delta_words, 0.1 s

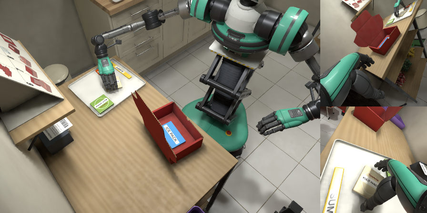R -282 932 884, 1 100 0, 35 0 -94, 96, tips 15 -15 122, 21 109 123, 4 109 124, -13 110 120, -28 106 101. L 414 797 486, -25 97 -2, 97 25 5, 83, tips 15 2 124, 21 -96 126, 4 -95 126, -12 -96 121, -28 -97 106. Base. Camera 1785, -2 80 60, 100 3 0

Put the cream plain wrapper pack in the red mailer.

R down 11 tipaway 0t500499499i500501500m500501500r500501500l499502498 L right 0 open 1t500500500i500501500r500500500l500500500 B500500500
